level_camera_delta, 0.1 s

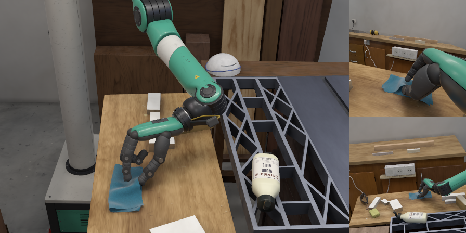R -81 681 759, -31 80 -51, -93 -37 -2, 4, tips 21 41 154, 24 75 155, 9 55 90. Camera 718, 1 56 83, 100 -2 0

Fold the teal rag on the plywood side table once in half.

R507486501500500500510t500491500i499509500m500500503
